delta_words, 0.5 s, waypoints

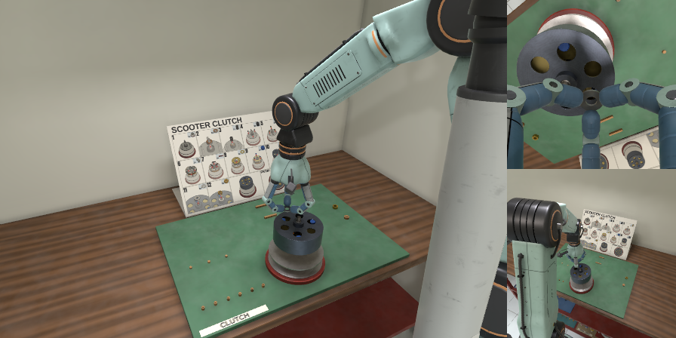R 88 468 659, -1 100 1, -82 -1 58, 18, tips 0 -17 133, 15 8 133, -14 8 133. Base. Camera 654, 1 48 88, 100 -1 0

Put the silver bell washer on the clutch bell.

R right 31 down 18 away 1 tipright 1 close 15t500503499i495497497m505498497 B500500500
